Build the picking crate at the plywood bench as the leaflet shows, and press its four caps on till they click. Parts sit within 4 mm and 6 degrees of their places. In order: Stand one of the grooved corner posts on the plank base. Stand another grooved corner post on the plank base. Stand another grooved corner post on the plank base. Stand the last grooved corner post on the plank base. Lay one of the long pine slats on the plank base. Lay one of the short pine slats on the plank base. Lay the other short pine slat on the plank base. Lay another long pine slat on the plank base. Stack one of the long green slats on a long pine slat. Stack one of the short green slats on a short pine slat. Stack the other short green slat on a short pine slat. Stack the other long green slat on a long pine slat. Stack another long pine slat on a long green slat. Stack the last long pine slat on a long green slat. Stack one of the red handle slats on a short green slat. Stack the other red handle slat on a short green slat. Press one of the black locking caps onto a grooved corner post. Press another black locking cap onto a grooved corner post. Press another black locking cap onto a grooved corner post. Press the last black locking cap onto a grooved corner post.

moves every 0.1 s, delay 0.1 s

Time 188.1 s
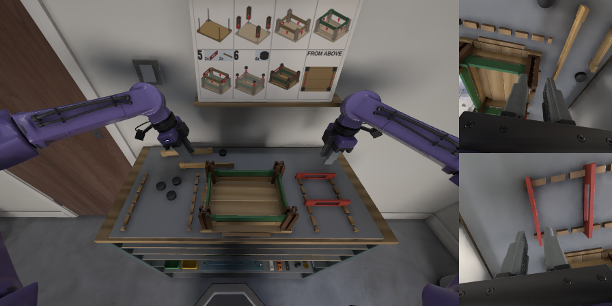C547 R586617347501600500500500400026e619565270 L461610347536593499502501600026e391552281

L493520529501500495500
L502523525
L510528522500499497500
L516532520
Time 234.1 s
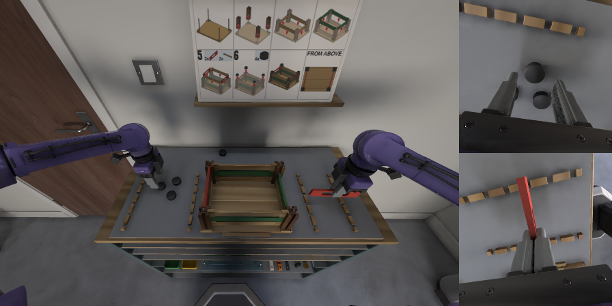C547 R585625318500600500494500400007e629573247 L428636337500600500502500600052e381554273

R492479499500515499500
R490478499499518500500
R488476500499520500500
R486476499500522500500e497493510
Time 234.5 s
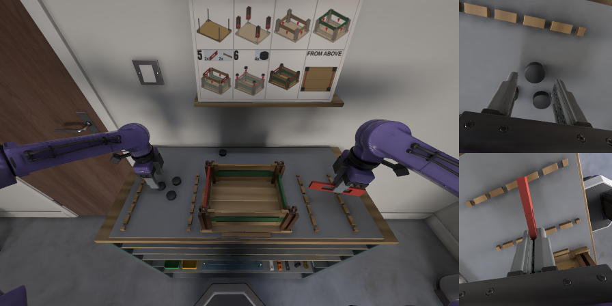C547 R582617317501600500476500403007e629570249 L428636337500600500502500600052e381554273

R485478499500522500500
R484482499500522500500
R483485500500523500500
R481487500500523500500
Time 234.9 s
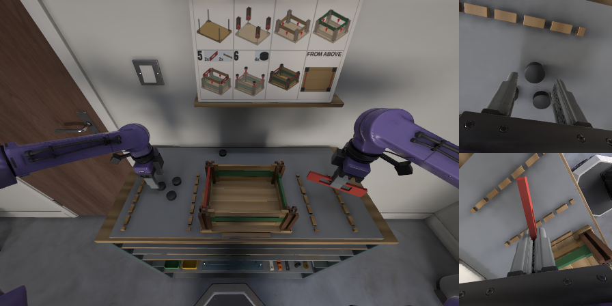C547 R577611317501600500452500412007e628568252 L428637337500600500502500600052e381554273

R479489501500523501500
R477491501500523501500
R476493502500523501500
R475494502500523500500
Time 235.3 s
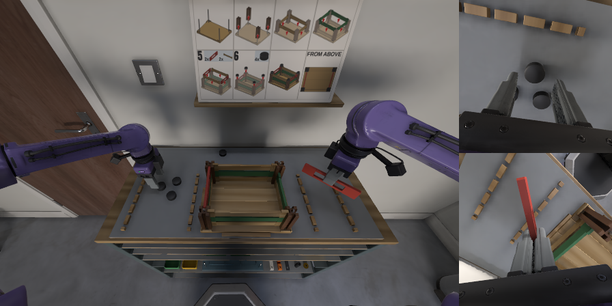C547 R570607317500600500430500428007e625563257 L428637337500600500502500600052e381554273

R475496503500522500500
R474497503500522500500
R473499503500523501500
R472500503500523501500
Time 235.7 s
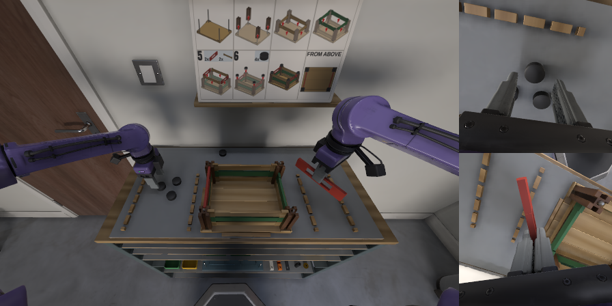C547 R561606318501600499414500449007e622558262 L428637337500600500502500600052e381554273

R473500503500523500500
R474500503500522500500
R475501503500521500500
R477501503500519501500
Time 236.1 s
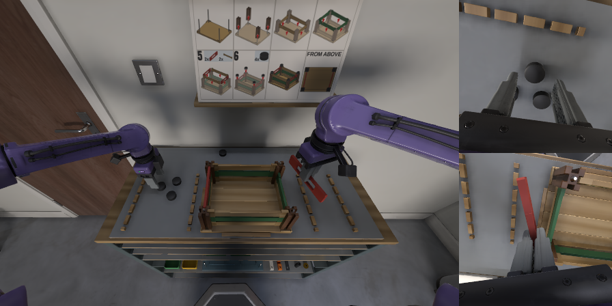C547 R551606319500600499403500477007e617552267 L428637337500600500502500600052e381554273

R480501503501517501500e488492511
R483501502501514500500e490494509
R486502501500512500500
R489506501500509500500
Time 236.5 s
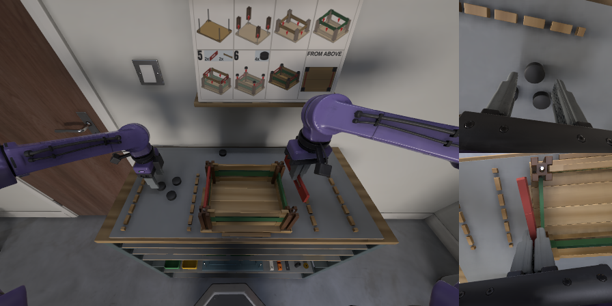C547 R546606320500600499400500493007e613549271 L428636337500600500502500600052e381554273

R492510502500506500500
R496514502
R498514501500502501500
R500512500
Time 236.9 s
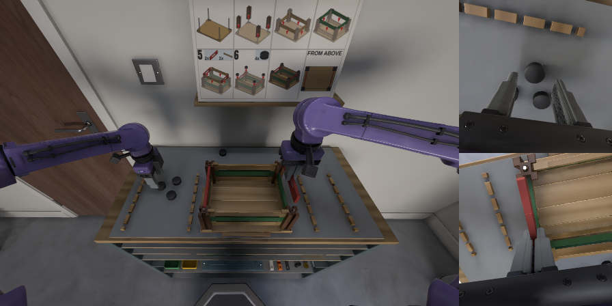C547 R543610321500600499400500500007e611549273 L428636337500600500502500600052e381554273

R500509499
hold
R500503500
R500501500
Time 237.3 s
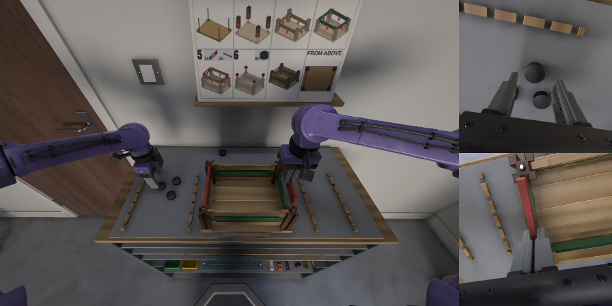C547 R543612321499600499400499501007e612550273 L428636337500600500502500600052e381554273

hold
hold
R500501498
R500502496501500500500
R500503497
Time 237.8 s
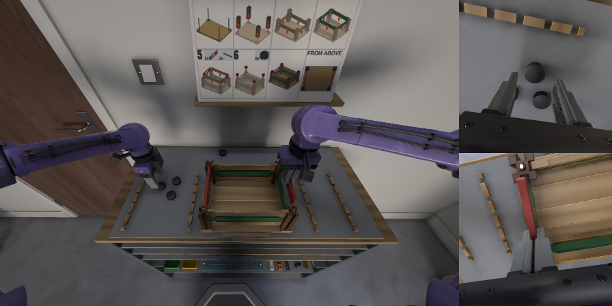C547 R543612320499600499400499501007e612550273 L428636337500600500502500600052e381554273

R500504498
R500505499
R500506499
R500506500
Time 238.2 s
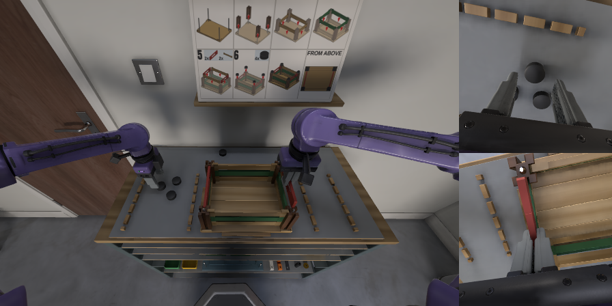C547 R543614320499600500400499501007e612550273 L428636337500600500502500600052e381554273

R500507500
hold
hold
hold
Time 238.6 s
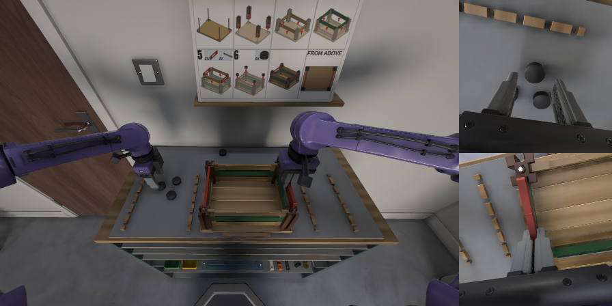C547 R543616320499600500400499501007e612551273 L428636337500600500502500600052e381554273

hold
R500502500
R500505500
R500510500e501506504
R500513500e501508504
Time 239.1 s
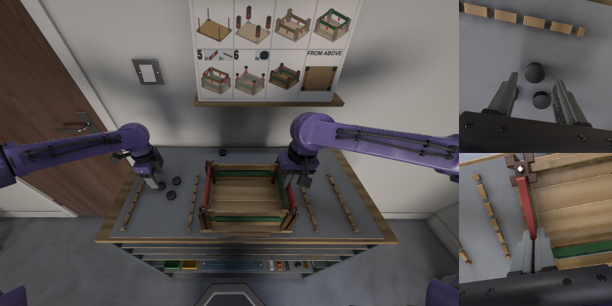C547 R543617320499600500400499501007e612552273 L428636337500600500502500600052e381554273

R500514500
R500513500
R500510500
R500507499
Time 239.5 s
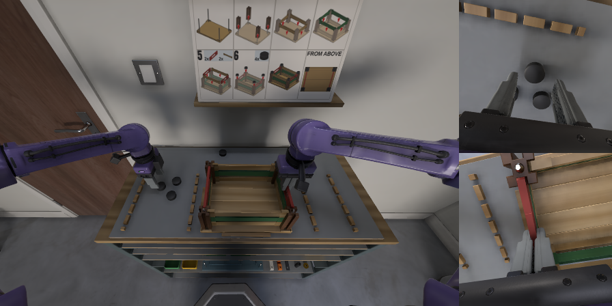C547 R543622320499600500400499501007e612554274 L428636337500600500502500600052e381554273

hold
hold
hold
R500500500500500500517
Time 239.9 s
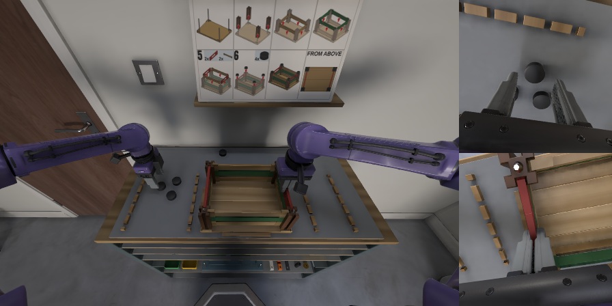C547 R543623320499600500400499501007e613554274 L428636337500600500502500600052e381554273

hold
hold
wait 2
R500496500
R500491500
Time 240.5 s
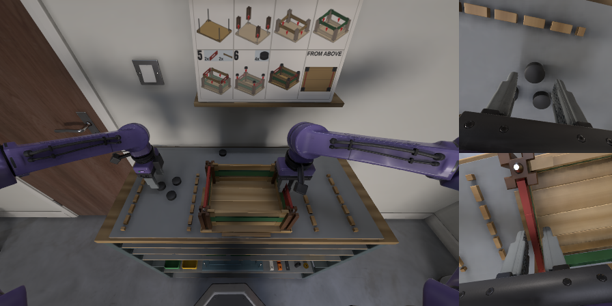C547 R543623320499600500400499501024e613554274 L428636337500600500502500600052e381554273

R500483500
R500476500
R502469500
R505465500500500500503e501490492
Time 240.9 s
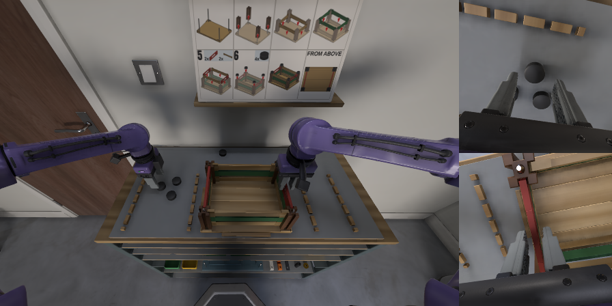C547 R543617320499600500400499501024e612551273 L428636337500600500502500600052e381554273

R511468501e505495490
R519474501499500500507
R531481501
R541485501499500499506
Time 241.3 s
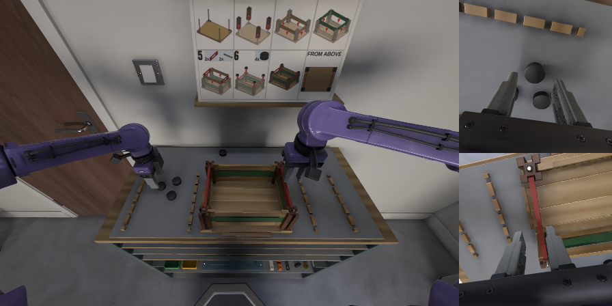C547 R549606320499600500400499501032e615550268 L428637337500600500502500600052e381554273

R551485502
R557483503500500499507
R561482503e520520471
R563481503500500500506
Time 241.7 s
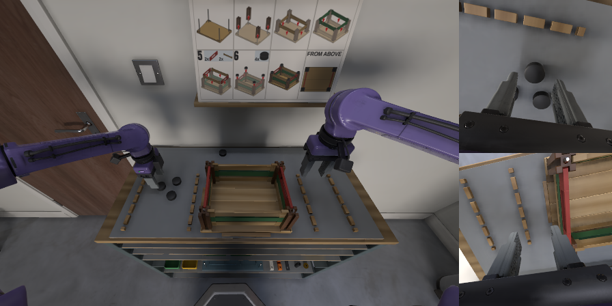C547 R566601321499600500400499501045e622555259 L428636337500600500502500600052e381554273

R563481503
R563481503499500499505
R559483502
R554484502499500499503
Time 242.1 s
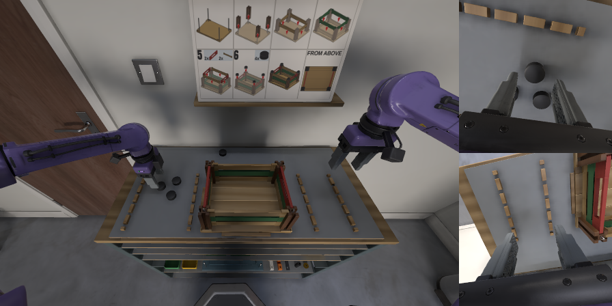C547 R587594322499600500400499500056e626561251 L428636337500600500502500600052e381554273

R545487502
R537490501
R526493500
R517495500
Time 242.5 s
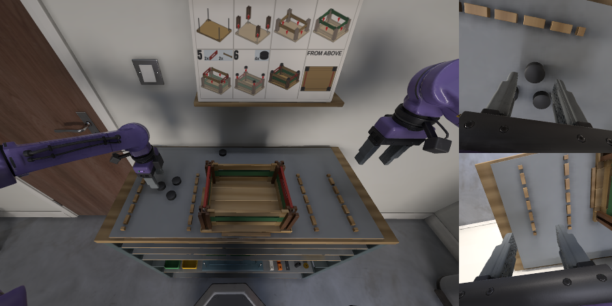C547 R599591322499600499400499500059e628563248 L428636337500600500502500600052e381554273

R509497500
R504499500
hold
hold
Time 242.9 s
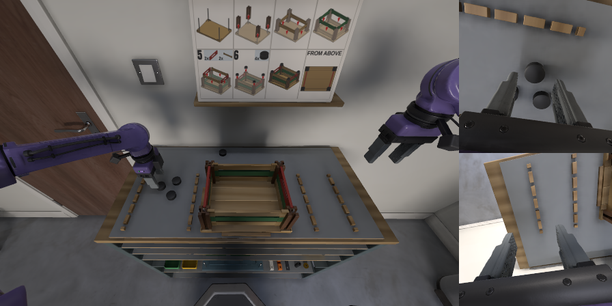C547 R603590322500600499400500500059e628563248 L428636337500600500502500600052e381554273

L500501500500500499500
L500503500
L500506499500500497500
L500509499500500496500
L501512499500500494500
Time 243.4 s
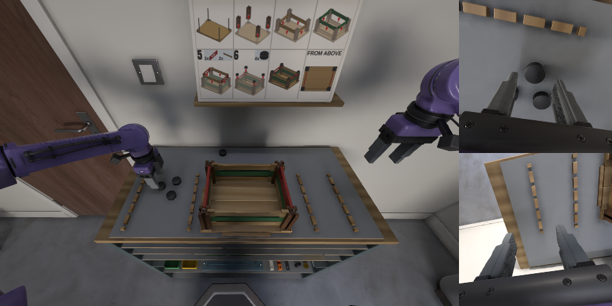C547 R603590322500600499400500501059e628563248 L428637337502600500502500600052e380555273

L501514500500500493503
L501515500500500493500
L501515500500499493500
L502514499500499493500
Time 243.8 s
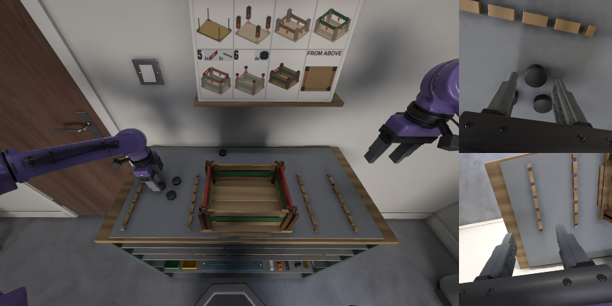C547 R603590322500600499400500501059e628563248 L428642337510600500502500600052e379559272

L502512499500500494503
L502509499500500495495
L501506500
L500503500500500498500
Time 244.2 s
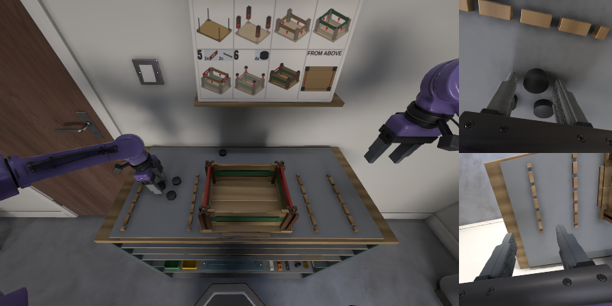C547 R603590322500600499400500501059e628563248 L429646337517599500501500600050e378561271

hold
hold
hold
hold
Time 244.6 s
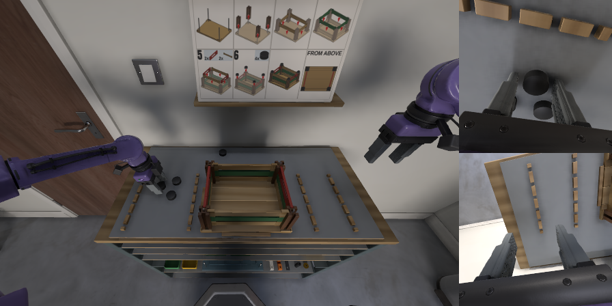C547 R603590322500600499400500501059e628563248 L429646337517598499501500600050e377562271

hold
L500501500500500500494
L500502500500500500488
hold
hold
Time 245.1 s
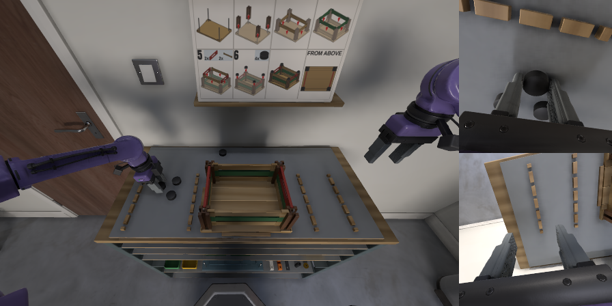C547 R603590322500600499400500501059e628563248 L429647337517598499501500600038e377562271

hold
L500500500500500500462
hold
hold
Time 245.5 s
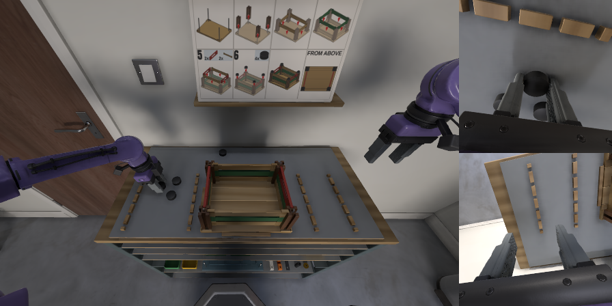C547 R603590322500600499400500501059e628563248 L429647337517598499501500600035e377562271

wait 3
L500496499
L500492499
L500485500
L500478500
L503469499
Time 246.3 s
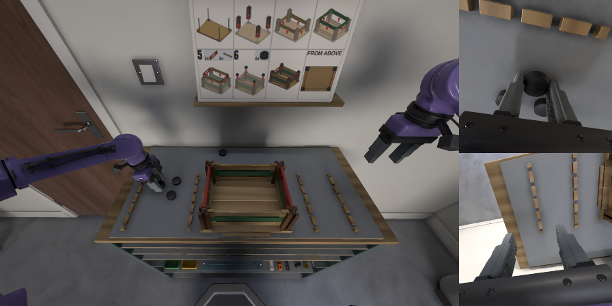C547 R603590322500600499400500501059e628563248 L429643337517598500501500600035e377560270

L507463496e498489492
L515458493e500487493
L523456490
L530456487
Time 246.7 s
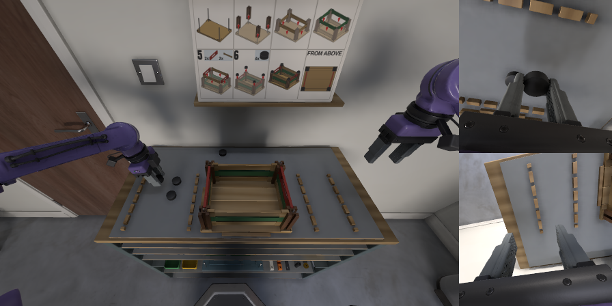C547 R603590322500600499400500501059e628563248 L433630335517598500501500600035e377556268

L534457485
L539461484
L545465482
L552470481e519477510
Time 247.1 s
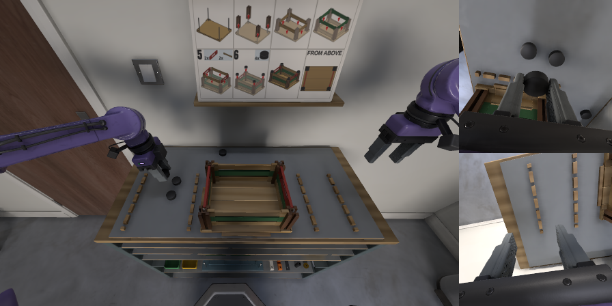C547 R603590322500600499400500501059e628563248 L446616330517599500501500600035e381548268

L557475480e523478513
L561481479
L563486478
L563490479
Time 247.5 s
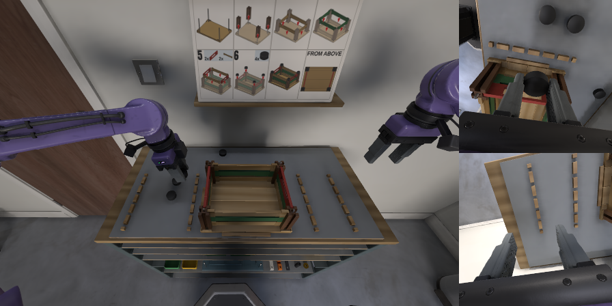C547 R603590322500600499400500501059e628563248 L465609323517599500501500600035e390540273

L564493479e539481518
L564496480e542484518
L565497480e545486518
L565498480e548487516
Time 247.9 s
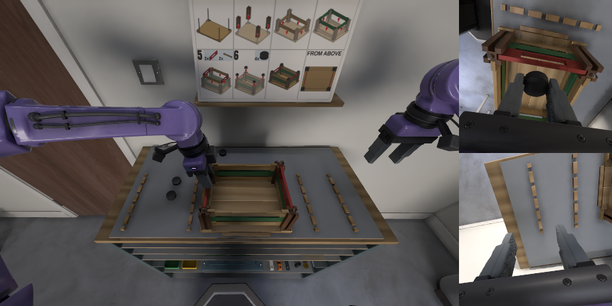C547 R603590322500600499400500501059e628563248 L487607316517599499501500600035e405533279

L565499480e550488514
L564500479e551490511
L563500479e552492509
R500500500 L564500479e554495506
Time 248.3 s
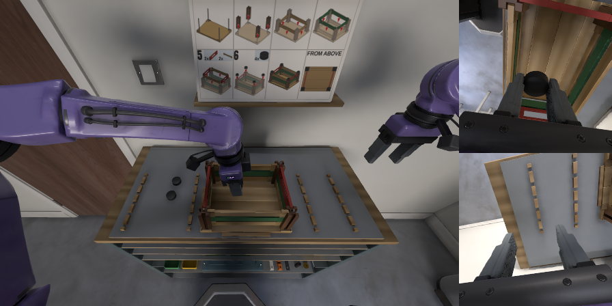C547 R603590322500600499400500501059e628563248 L508607309516599499501500600035e422530283

L564500479e556498504
L562500481e554501502
L558499483e551503500
L551500486
